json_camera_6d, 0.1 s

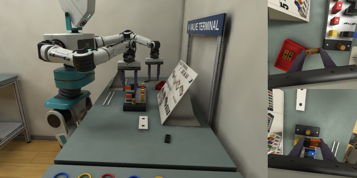R -24 0 1029, 1 95 32, -100 -1 7, 56. L 154 -77 1357, 0 95 31, -99 4 -14, 55. Base. Camera 454, -1 -95 -32
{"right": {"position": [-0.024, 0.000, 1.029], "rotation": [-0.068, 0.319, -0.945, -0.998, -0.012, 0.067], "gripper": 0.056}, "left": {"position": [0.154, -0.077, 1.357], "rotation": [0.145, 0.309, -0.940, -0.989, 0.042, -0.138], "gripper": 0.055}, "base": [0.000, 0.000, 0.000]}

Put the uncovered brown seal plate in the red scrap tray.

{"right": {"position": [-0.025, 0.000, 1.029], "rotation": [-0.067, 0.319, -0.945, -0.998, -0.012, 0.067], "gripper": 0.045}, "left": {"position": [0.182, -0.075, 1.377], "rotation": [0.459, 0.275, -0.845, -0.888, 0.153, -0.433], "gripper": 0.045}, "base": [0.000, 0.000, 0.000]}
